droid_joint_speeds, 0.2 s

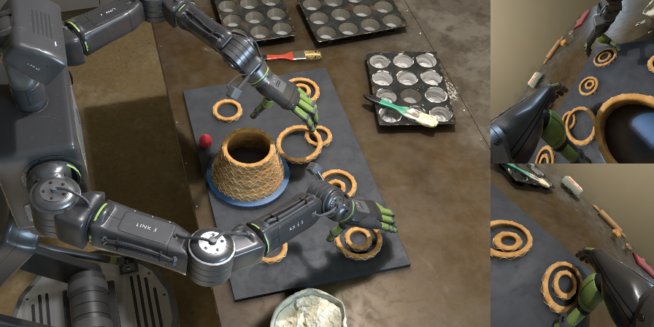R joints 84 35 -94 61 71 -46 30, 689 -246 850, 3 0 -100, 99 10 3, 96, tips 15 -24 116, 21 118 116, 4 119 118, -12 119 114, -28 115 94. L joints 92 29 -88 91 67 -59 36, 579 37 948, 7 0 -100, -85 52 -6, 96, tips 15 28 114, 21 -122 114, 4 -122 115, -13 -122 111, -29 -118 91. Torso joints 360. Base. Camera 202 -1134 2288, 15 62 -77, 97 -23 0

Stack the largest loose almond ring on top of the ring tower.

[0.00, 0.00, 0.00, 0.00, 0.00, 0.00, 0.00, 0.00, 0.000, 0.000, 0.000, 0.000, 0.000, 0.000, 0.000, 0.000, 0.000, 0.000, 0.000, 0.000, 0.000, 0.000, 0.000, -0.21, -0.02, 0.07, -0.60, 0.56, 0.45, -1.39, 0.00, 0.000, 0.000, 0.000, 0.000, 0.000, 0.000, 0.000, 0.000, 0.000, 0.000, 0.000, 0.000, 0.000, 0.000, 0.000, 0.001, 0.000, 0.000, 0.00]
